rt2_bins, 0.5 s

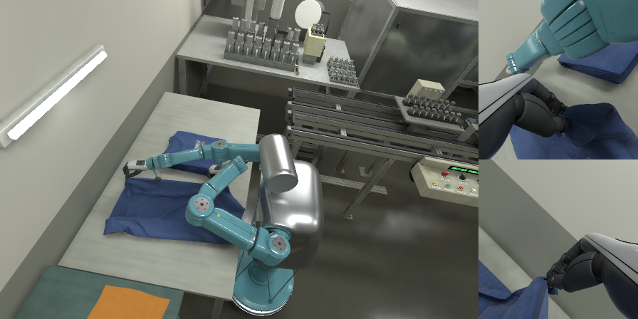R 827 -102 105, 53 12 -84, 82 18 54, 0, tips 14 39 125, 22 48 125, 4 48 126. L 374 -128 173, 0 0 -100, -95 32 0, 0, tips 15 -37 124, 22 -51 126, 5 -51 124. Base. Camera 267 682 1219, 1 -69 -73, -98 -15 13

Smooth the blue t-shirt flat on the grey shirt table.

0 128 133 129 128 126 128 255 128 128 128 128 128 128 128 128 128 127 133 130 128 128 125 255 128 128 128 128 128 128 128 128 128 128 128 128
